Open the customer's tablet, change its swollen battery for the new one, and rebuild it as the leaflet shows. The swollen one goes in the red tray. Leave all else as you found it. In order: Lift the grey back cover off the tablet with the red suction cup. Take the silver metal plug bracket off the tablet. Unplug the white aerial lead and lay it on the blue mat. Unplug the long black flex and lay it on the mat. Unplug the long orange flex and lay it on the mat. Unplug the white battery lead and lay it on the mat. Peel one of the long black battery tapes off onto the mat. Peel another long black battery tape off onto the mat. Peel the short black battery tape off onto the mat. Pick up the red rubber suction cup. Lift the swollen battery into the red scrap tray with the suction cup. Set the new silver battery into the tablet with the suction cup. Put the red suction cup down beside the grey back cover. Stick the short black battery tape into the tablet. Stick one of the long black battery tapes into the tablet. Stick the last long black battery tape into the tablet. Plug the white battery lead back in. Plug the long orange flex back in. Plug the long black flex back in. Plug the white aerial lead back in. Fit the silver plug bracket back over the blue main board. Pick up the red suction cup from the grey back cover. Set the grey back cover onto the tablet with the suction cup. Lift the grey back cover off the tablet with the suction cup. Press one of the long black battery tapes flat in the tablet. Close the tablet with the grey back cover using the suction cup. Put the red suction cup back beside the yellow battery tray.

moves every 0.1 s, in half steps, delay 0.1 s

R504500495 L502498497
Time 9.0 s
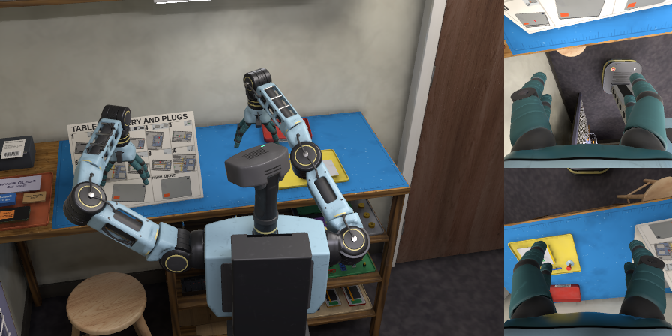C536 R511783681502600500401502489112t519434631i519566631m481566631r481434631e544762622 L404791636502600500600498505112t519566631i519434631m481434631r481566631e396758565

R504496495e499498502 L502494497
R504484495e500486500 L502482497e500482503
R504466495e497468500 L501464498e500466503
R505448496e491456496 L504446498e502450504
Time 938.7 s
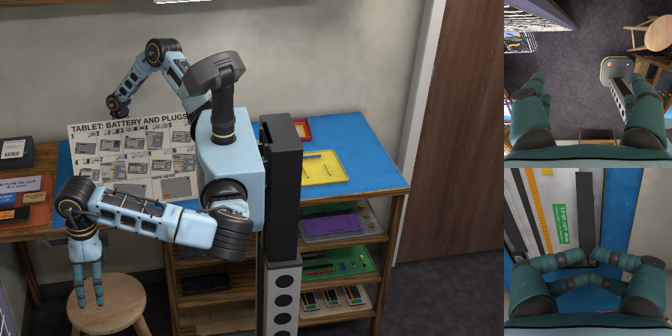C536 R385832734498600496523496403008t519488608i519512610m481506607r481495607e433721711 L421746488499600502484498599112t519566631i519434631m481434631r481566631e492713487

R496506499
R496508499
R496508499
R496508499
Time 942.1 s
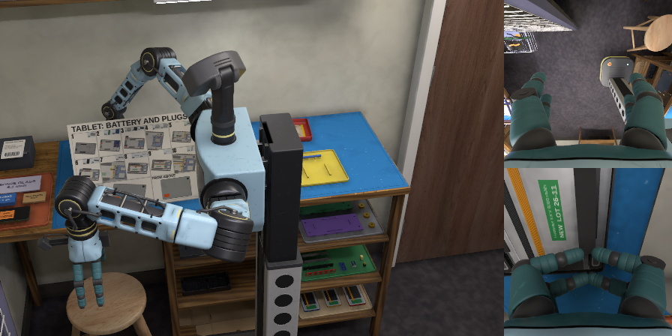C536 R380839733498600496523496403008t519488608i519512610m481506607r481495607e428728711 L421746488499600502484498599112t519566631i519434631m481434631r481566631e492713486

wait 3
R503500500
R503500500500502500500
R503502500
R503502500
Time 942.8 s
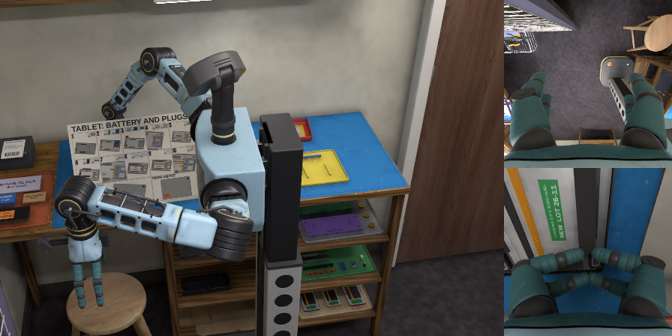C536 R380840733498600496522496403008t519488608i519512610m481506607r481495607e428728711 L421746488500600502484498599112t519566631i519434631m481434631r481566631e492713487

R502504497
R502504497500502500500
hold
hold
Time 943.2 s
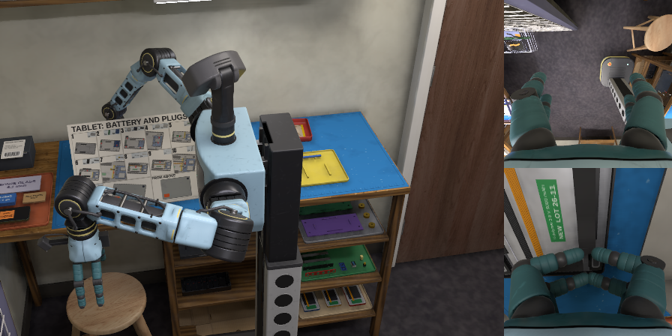C536 R381841733498600496522496402008t519488608i519512610m481506607r481495607e428729711 L421746488499600502484498599112t519566631i519434631m481434631r481566631e492713487

hold
hold
hold
R501500498499500502500
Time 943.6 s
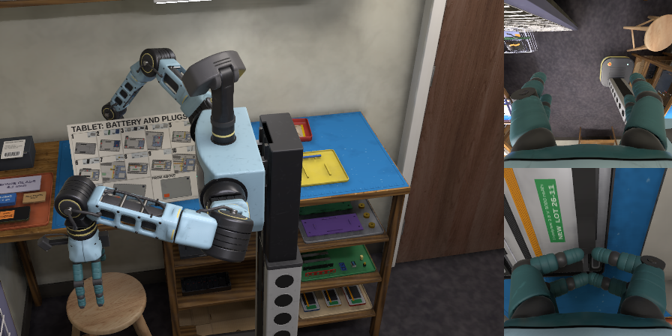C536 R380841733498600496522496402008t519488608i519512610m481506607r481495607e428729711 L421746488499600502484498599112t519566631i519434631m481434631r481566631e492713487

hold
R500502500500498500500
hold
hold
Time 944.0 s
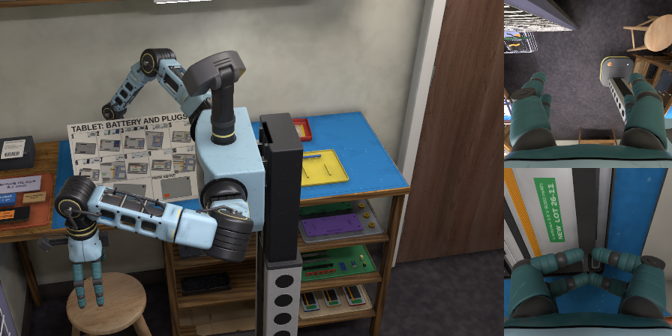C536 R380841733498600495522496403008t519488608i519512610m481506607r481495607e428730711 L421746488499600502484498599112t519566631i519434631m481434631r481566631e492713486

hold
hold
hold
hold
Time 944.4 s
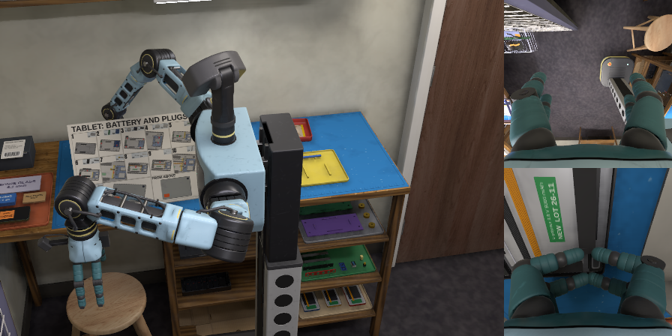C536 R380841733498600496523496403008t519488608i519512610m481506607r481495607e428730711 L421746488499600502484498599112t519566631i519434631m481434631r481566631e492713486

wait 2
R503500500
R503502500
hold
R502504501
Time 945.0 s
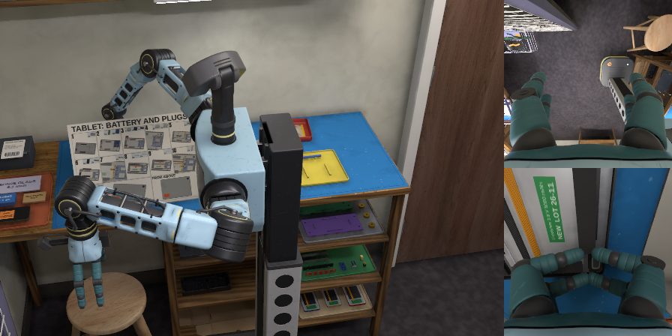C536 R380841733498600496523496403008t519488608i519512610m481506607r481495607e428730711 L421746488500600502484498599112t519566631i519434631m481434631r481566631e492713487

hold
hold
hold
Rm500492495r500507495
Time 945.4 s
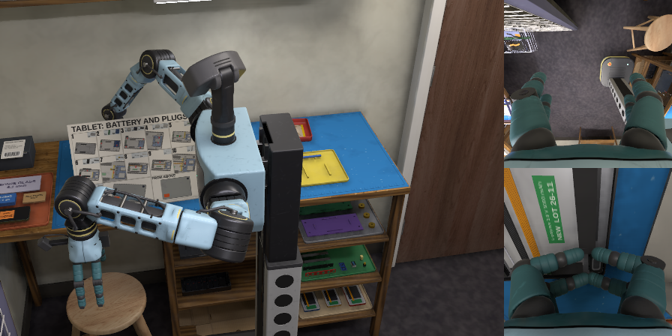C536 R380842733498600496523496403008t519488608i519512610m481506607r481495607e428730711 L421746488499600502484498599112t519566631i519434631m481434631r481566631e492713486

Rt500504497i500492493m500497497r500503497
Rt500499499i500499497m500505500r500495500
Rt500495501i500504499m500511502r500489502
Ri500505500
Rt500494502
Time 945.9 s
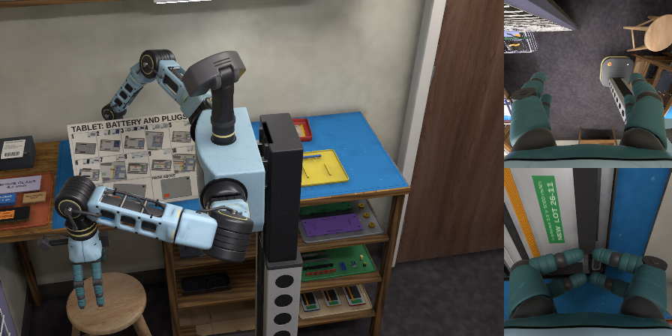C536 R380842733498600496523496403014t519485609i519515609m481513608r481487608e428730711 L421746488499600502484498599112t519566631i519434631m481434631r481566631e492713486

Rt500498501r500496501
hold
Rm500501500
hold
hold
Rt500500499r500499501
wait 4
R503496500r500498501
R501492498
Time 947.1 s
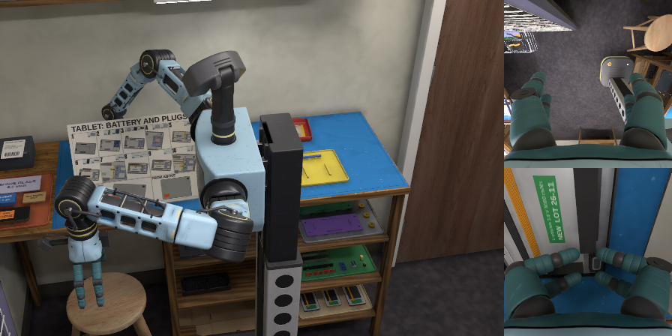C536 R380842733498600496523496403018t519483609i519517609m481517609r481483609e428730712 L421746488499600502484498599112t519566631i519434631m481434631r481566631e492713487

R501490498
R501490498r500501500
R503490500
R503490500
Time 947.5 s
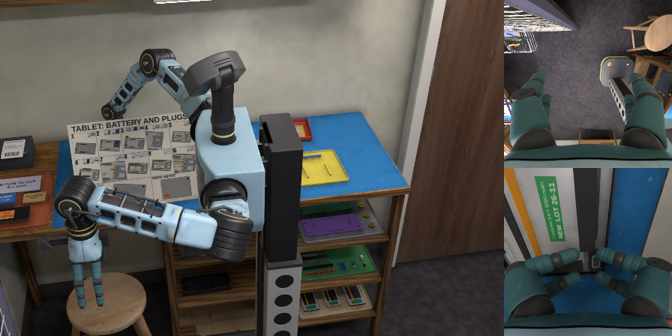C536 R380841733498600496523496403018t519483609i519517609m481517609r481482609e428729711 L421746488500600502484498599112t519566631i519434631m481434631r481566631e492713487

hold
hold
hold
R507498500t500504501i500495500m500495500r500505500
R516498502502500501500
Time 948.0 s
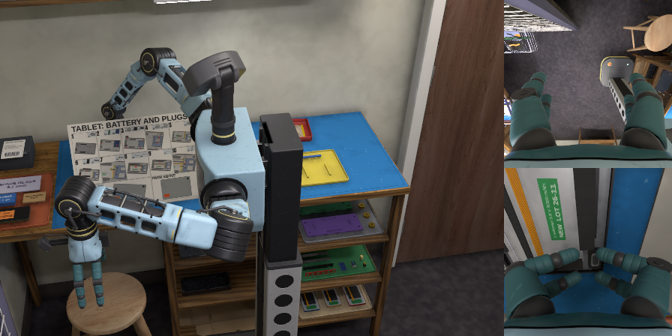C536 R380840733498600496523496403018t519483609i519517609m481517609r481483609e428728711 L421746488499600502484498599112t519566631i519434631m481434631r481566631e492713487

R525500504503500500500t500505500i500495500m500495500r500505500
R530500503503500500500t500505500i500495500m500495500r500505500
R534502506503500500500t500505500i500495500m500495500r500505500
R535502504503500500500t500505500i500495500m500495500r500505500
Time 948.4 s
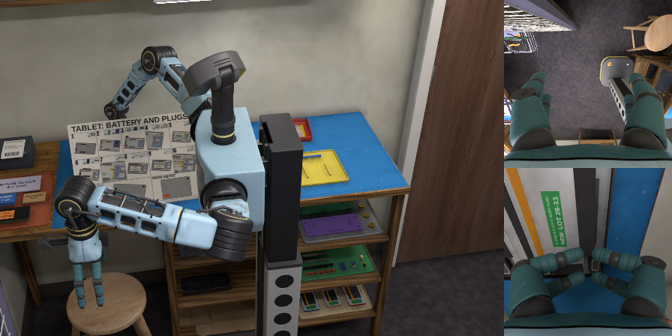C536 R384840733498600497523497403005t519489609i519511609m481511609r481489609e430726712 L421746488499600502484498599112t519566631i519434631m481434631r481566631e492713486

R536502505506500499500t500505500i500495500m500495500r500505500
R535500507t500501499i500499499m500499499r500501499
R534500506t500502499i500496498m500497498r500504498
R532500504503500500500t500502498m500496497r500504497
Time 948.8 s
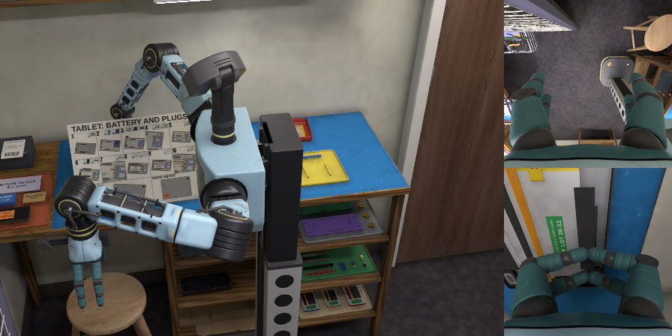C536 R389840734498600499523500403000t519493609i519507609m481507609r481493609e432724712 L421746488500600502484498599112t519566631i519434631m481434631r481566631e492713487

R526502505503500500500i500496498m500496498
R520502503t500502499
R513500503
R507500500501500498500
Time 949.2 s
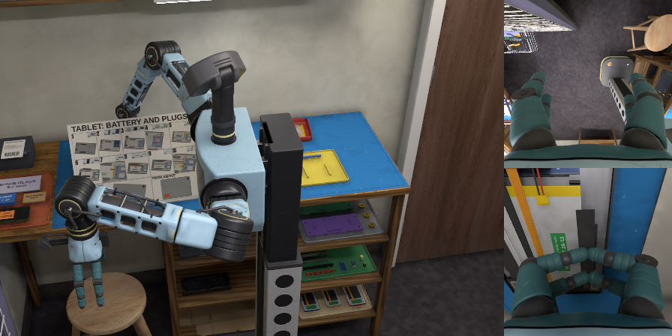C536 R393840735498600501523501403000t519493609i519506609m481506609r481494609e432723712 L421746488499600502484498599112t519566631i519434631m481434631r481566631e492713487

hold
hold
R503498500
hold
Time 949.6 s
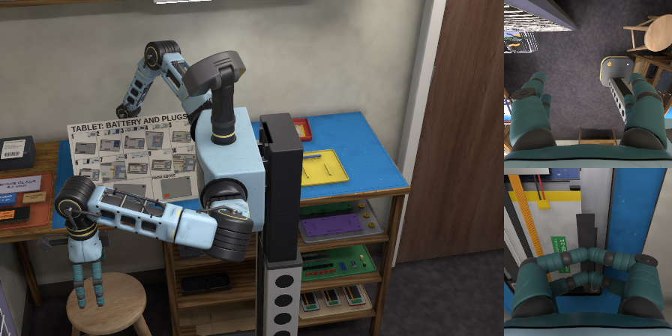C536 R394840735499600501523501403000t519494609i519506609m481506609r481494609e432723712 L421746488499600502484498599112t519566631i519434631m481434631r481566631e492713487

R503500500
R503502500
R503504500
R503504500
R501504498
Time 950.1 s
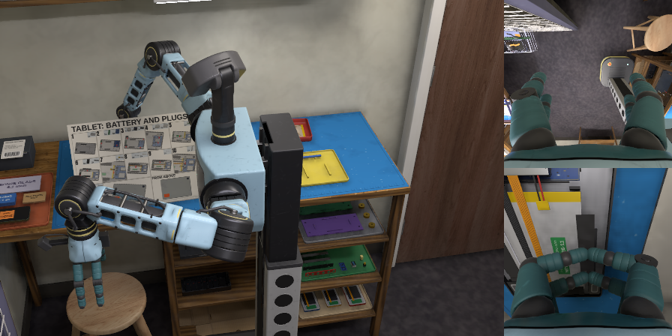C536 R394841735499600501523501403000t519494609i519506609m481506609r481494609e432723712 L421746488499600502484498599112t519566631i519434631m481434631r481566631e492713487

R501504498
R500504500
R502504501
R502504501
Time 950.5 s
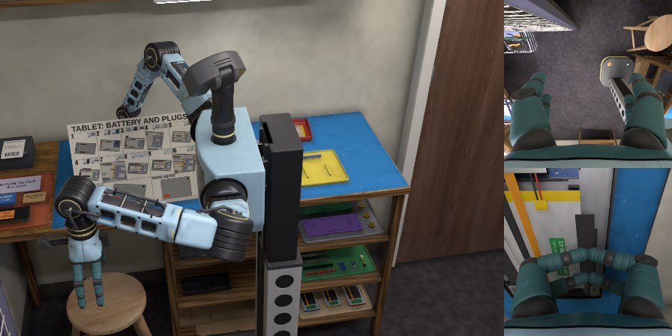C536 R394842735499600501523501403000t519494609i519506609m481506609r481494609e432724712 L421746488499600502484498599112t519566631i519434631m481434631r481566631e492713487

R503504500
R503498500
hold
hold
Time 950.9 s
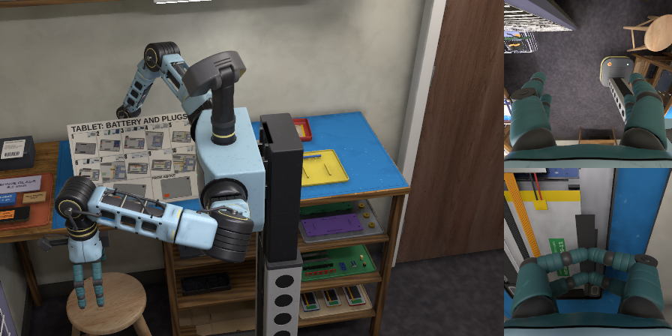C536 R394842735499600501523501403000t519494609i519506609m481506609r481494609e432724712 L421746488499600502484498599112t519566631i519434631m481434631r481566631e492713487

hold
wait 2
R501500498
hold
R500504500
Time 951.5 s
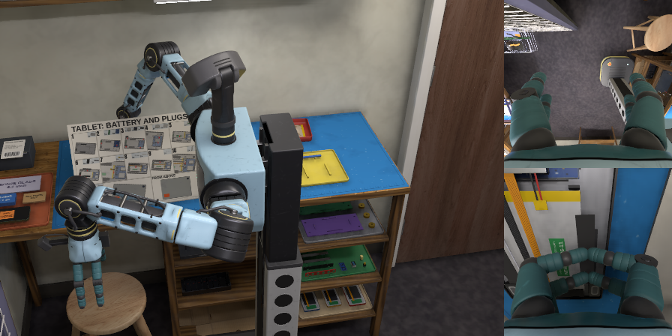C536 R394842735499600501523501403000t519494609i519506609m481506609r481494609e432724712 L421746488499600502484498599112t519566631i519434631m481434631r481566631e492713487

hold
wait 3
R503504500
hold
hold
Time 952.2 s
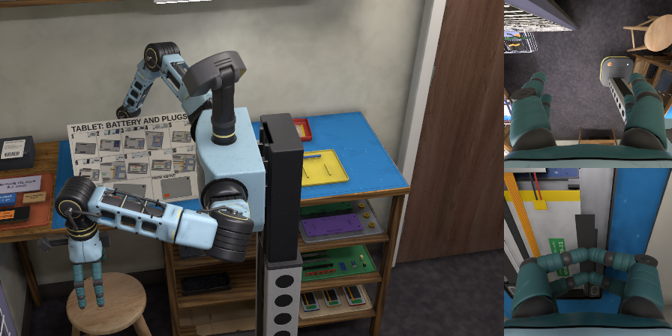C536 R394842735499600501523502403000t519494608i519506608m481506608r481494609e432724712 L421746487499600502484498599112t519566631i519434631m481434631r481566631e492712487

R502498501
hold
R503494500
R503492500
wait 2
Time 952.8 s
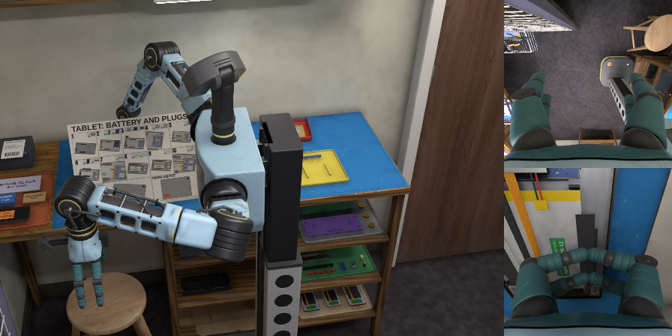C536 R394841735499600501523501403000t519494609i519506609m481506609r481494609e432723712 L421746488500600502484498599112t519566631i519434631m481434631r481566631e492713487

hold
hold
R509498502
R519498502
R525498504
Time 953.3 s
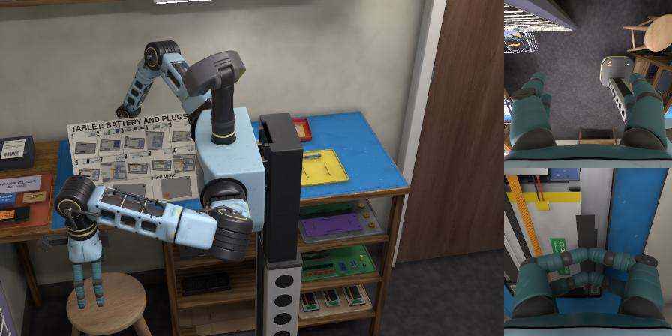C536 R395841735499600501523501403000t519494609i519506609m481506609r481494609e432723712 L421746488500600502484498599112t519566631i519434631m481434631r481566631e492713487

R528498504
R520498503
hold
hold
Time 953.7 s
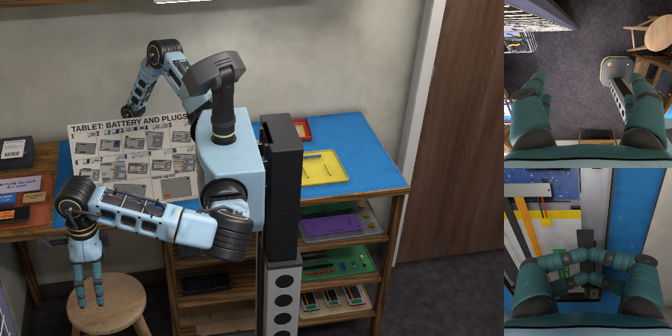C536 R398841736499600501523501403000t519494609i519506609m481506609r481494609e434722713 L421746488499600502484498599112t519566631i519434631m481434631r481566631e492713487

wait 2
R503500500
R503502500
hold
R502504501
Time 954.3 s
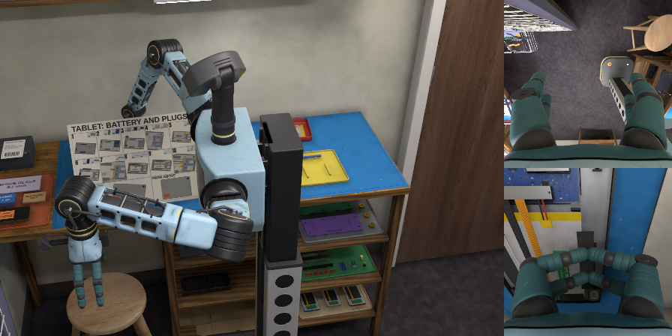C536 R398841736499600501523501403000t519494609i519506609m481506609r481494609e434722713 L421746488499600502484498599112t519566631i519434631m481434631r481566631e492713487

R502504501
R502504501
R503504500
R501504498
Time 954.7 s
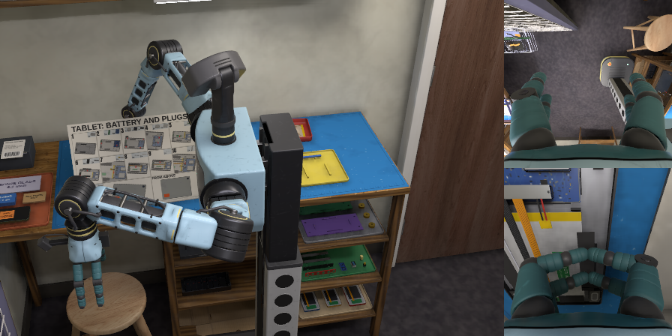C536 R398842736499600501523501403000t519494609i519506609m481506609r481494609e434723713 L421746488499600502484498599112t519566631i519434631m481434631r481566631e492713487

R503498500
hold
hold
hold
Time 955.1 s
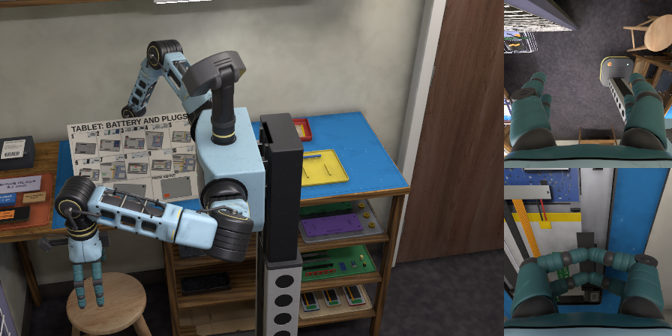C536 R398842736499600501523501403000t519494609i519506609m481506609r481494609e434723713 L421746488500600502484498599112t519566631i519434631m481434631r481566631e492713487

hold
hold
hold
R501500498
R501502498
R501504498
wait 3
R502504501
hold
hold
R502502501 L502498501
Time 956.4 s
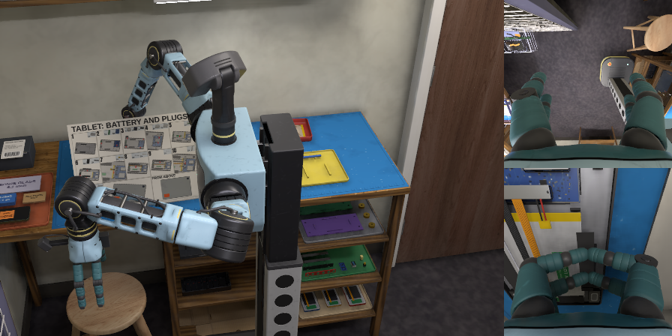C536 R398842736499600501523502403000t519494609i519506609m481506608r481494609e434723713 L421746487499600502484498599112t519566631i519434631m481434631r481566631e492712487

R502492501e496490499 L502486501e500488500
R502474501e496472499 L502470501e500470500
R500454500e498454499 L502450501e499452502
R501440498e501442498 L504442501e499444502
R504438498e501442498 L506440499e499442502
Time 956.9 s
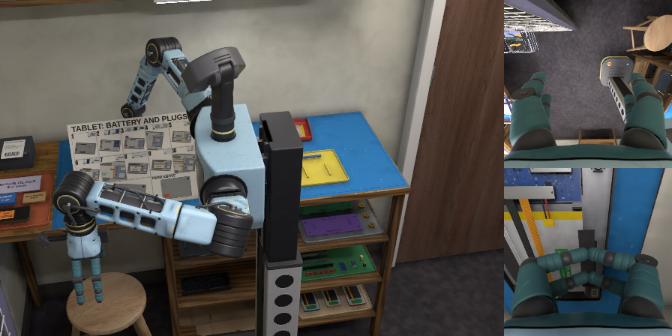C536 R398838736499600501523501403000t519494609i519506609m481506609r481494609e433717713 L421740488500600502484498599112t519566631i519434631m481434631r481566631e492706487

R503448500e497450500 L504450498e498446499
R503468500e497468500 L503468500
Re497486500
hold
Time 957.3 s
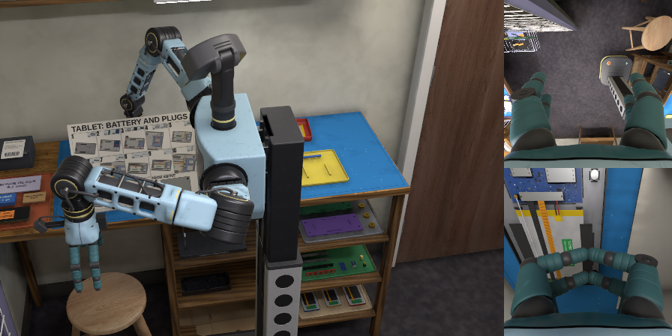C536 R398830736499600501523501403000t519494609i519506609m481506609r481494609e433711713 L421733488499600502484498599112t519566631i519434631m481434631r481566631e492700487

hold
hold
R515494504500492500500
R530492510500482500500
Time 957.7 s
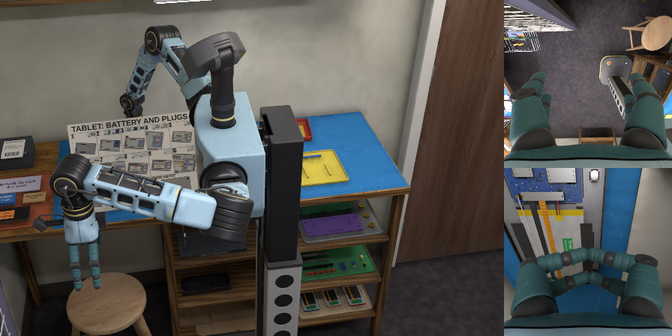C536 R399830736499600501525501403000t519494609i519506609m481506609r481494609e434710713 L421733488499600502484498599112t519566631i519434631m481434631r481566631e492700487

R543490516500472500500
R552488517500464500500 L503498500
R558488520500460500500
R563488520500456500500
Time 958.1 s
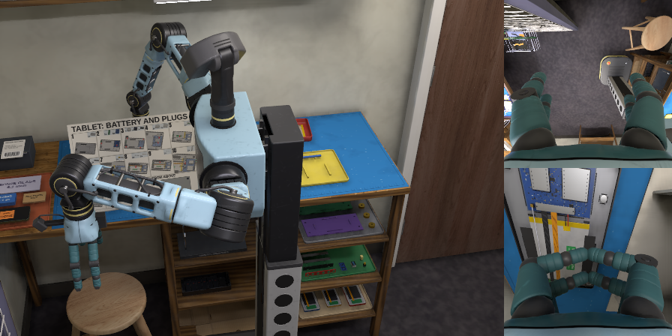C536 R406828739499600501543502410000t519494609i519506609m481506609r481494609e440708715 L421733488500600502484498599112t519566631i519434631m481434631r481566631e492700487

R561486522500456500500
R563486523501456498500
R564486522501456498500
R564486522501456498500
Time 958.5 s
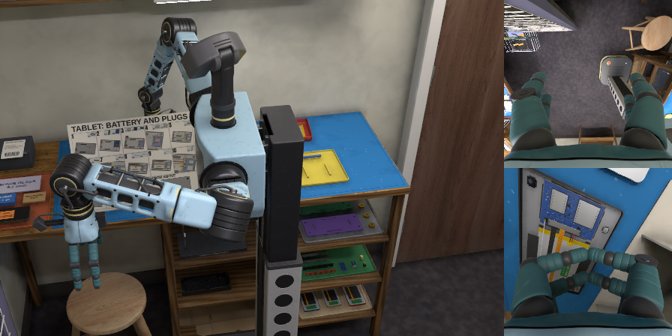C536 R414826742498600501562502422000t519494609i519506609m481506609r481494609e447705718 L421733488500600502484498599112t519566631i519434631m481434631r481566631e492700487

R564486522500456500500
R564488522500458500500
R565488520500458500500
R566490523500458500500
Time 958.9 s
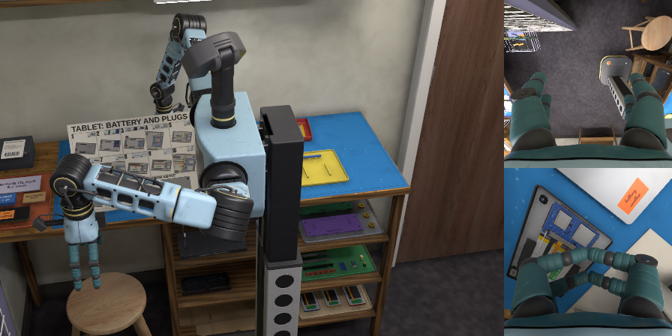C536 R424824745498600501580502439000t519494609i519506609m481506609r481494609e456703719 L421733488500600502484498599112t519566631i519434631m481434631r481566631e492700487

R569490522500456500500
R570494524500456500500
R571496522501456498500
R571498522501456498500
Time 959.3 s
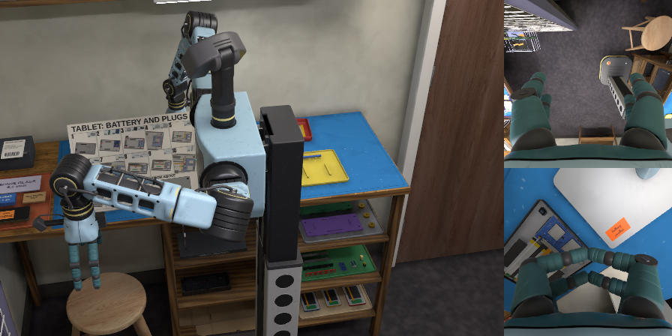C536 R436823749498600500593502464000t519494609i519506609m481506609r481494609e465702720 L421733488500600502484498599112t519566631i519434631m481434631r481566631e492699487

R574498522501456498500
R574498522500458500500
R576498523500458500500
R573500523500458500500
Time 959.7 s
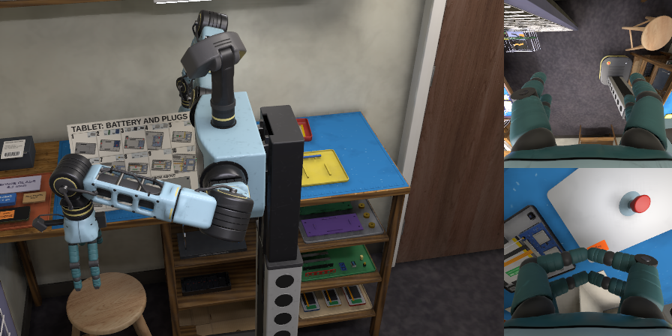C536 R446823751498600500599502485000t519494609i519506609m481506609r481494609e474702721 L421733488500600502484498599112t519566631i519434631m481434631r481566631e492699487

R573498523500456500500
R572498525500456500500
R569498522501458498500
R563498520501462498500
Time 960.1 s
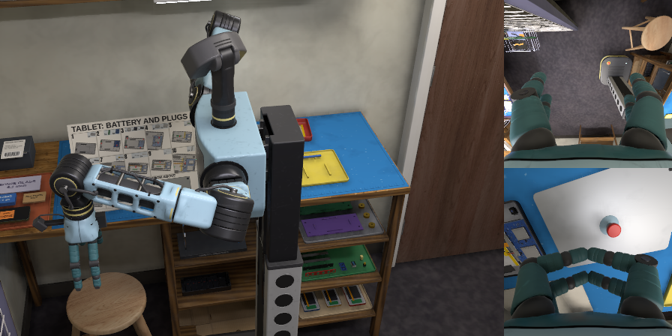C536 R457822754498600499599503510000t519494609i519506609m481506609r481494609e484703720 L421733488500600502484498599112t519566631i519434631m481434631r481566631e492699487

R555500517501468498500
R545500514500474500500
R530500508
hold
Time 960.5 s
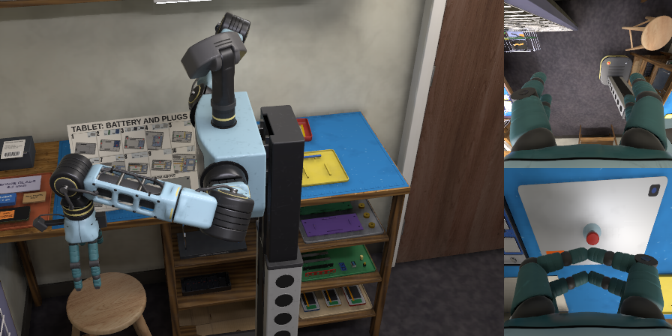C536 R466822756498600499596502526000t519494609i519506609m481506609r481494609e490705719 L421732488499600502484498599112t519566631i519434631m481434631r481566631e492699487

hold
hold
hold
Rt500500501i500499501m500499501r500501501
Rt500488514i500511514m500511514r500489514
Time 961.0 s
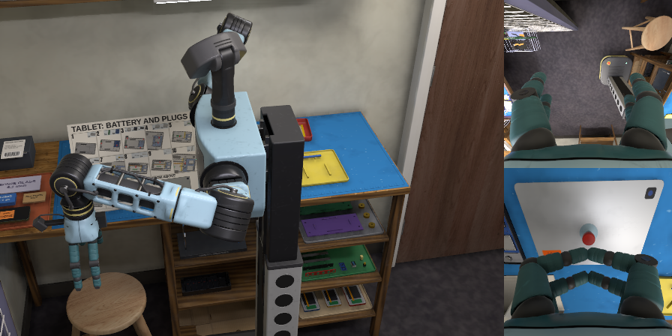C536 R466822756498600499596502526000t519493610i519507610m481507610r481493610e490705719 L421733488499600502484498599112t519566631i519434631m481434631r481566631e492699487

Rt500467523i500534523m500534523r500466523
Rt500450519i500552520m500552520r500448520
Rt500456509i500549510m500548510r500452510
Rt500474500
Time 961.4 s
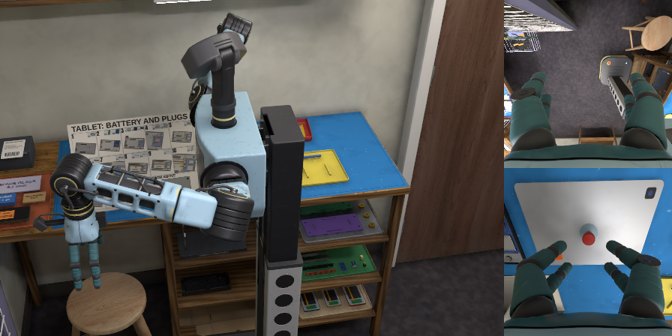C536 R466822756498600499596502526087t519447633i519550634m481550633r481450633e490705719 L421733488499600502484498599112t519566631i519434631m481434631r481566631e492699487

Rt500489499i500516498m500516498r500484498
Rt500495498r500493498
Rt500497499i500503499
R503502500t500510499i500489499m500489499r500511499
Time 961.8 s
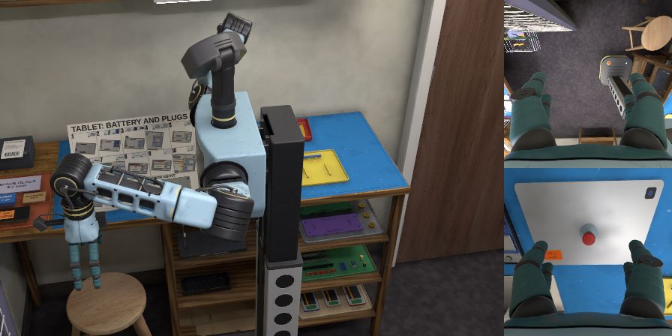C536 R466822756498600499596502526112t519435631i519566632m481566631r481435631e490705719 L421733488499600502484498599112t519566631i519434631m481434631r481566631e492699487

R502510501t500512500m500488500
R502520501t500511500i500490500m500489500r500511500
R502530501t500511500i500490500m500489500r500511500
R500536500t500511500i500489500m500489500r500512500
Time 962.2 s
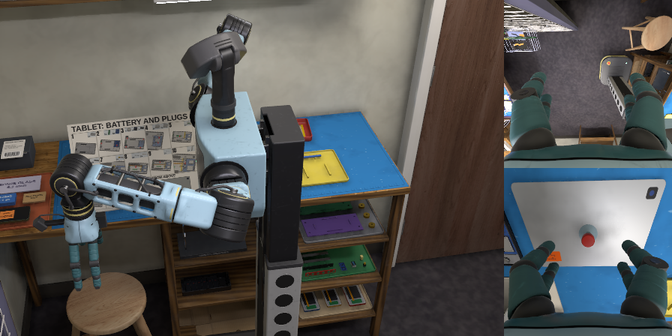C536 R466826756498600499596502526084t519451631i519552632m481551632r481449631e489707720 L421733488499600502484498599112t519566631i519434631m481434631r481566631e492699487

R501538498501500498500t500511500i500489500m500489500r500511500
R501536498t500511500i500490500m500490500r500511500
R501536498t500511500i500489500m500489500r500511500
R501532498t500506500i500489500m500489500r500511500
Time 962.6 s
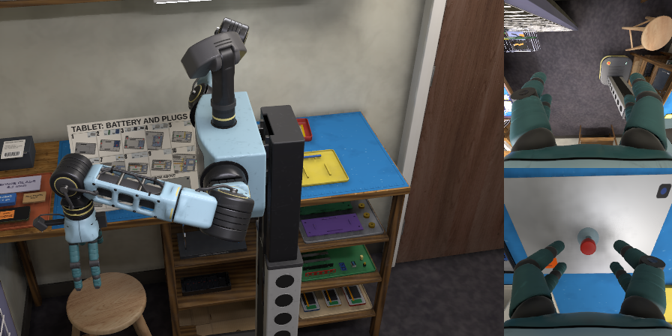C536 R466831756499600499596502526061t519463631i519541632m481540632r481461631e487711723 L421733488499600502484498599112t519566631i519434631m481434631r481566631e492699487

R501526498500498500500t500505500i500490500m500496500r500505500
R501518498t500503500i500495500m500495500r500505500
Ri500498499m500497499
Rt500505499i500494499m500491499r500508499
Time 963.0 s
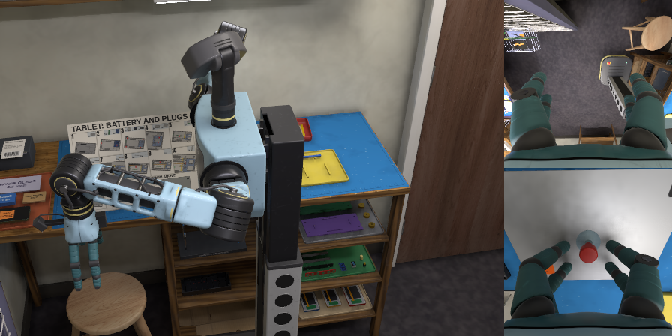C536 R466835756499600499596502527048t519468631i519532632m481533631r481468631e486714724 L421732488499600502484498599112t519566631i519434631m481434631r481566631e492699487

Rt500501500i500499500m500498500r500501500
hold
Rm500502500
Rt500499500
hold
Rt500505500i500494500m500495500r500505500
hold
